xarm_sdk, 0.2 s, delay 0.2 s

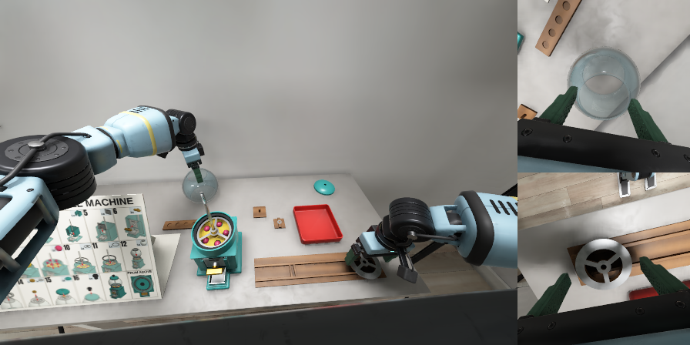R 295 -344 47, 0 0 -100, 1 100 0, 107. L 627 193 128, 0 0 -100, 91 42 0, 79. Base. Camera 114 -7 576, 74 -6 -67, -8 -100 0
right.set_servo_cartesian([294.5, -344.0, 46.6, 180.0, 0.0, 179.5])
right.set_gripper_position(827)
left.set_servo_cartesian([626.7, 193.1, 128.4, -180.0, 0.1, 114.5])
left.set_gripper_position(613)
base.move(0.0, 0.0, 0.0)

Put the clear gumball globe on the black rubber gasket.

right.set_servo_cartesian([294.5, -344.0, 46.7, 180.0, 0.0, 179.5])
left.set_servo_cartesian([626.8, 193.3, 133.3, -180.0, 0.1, 114.5])
left.set_gripper_position(465)
base.move(0.0, 0.1, 0.0)
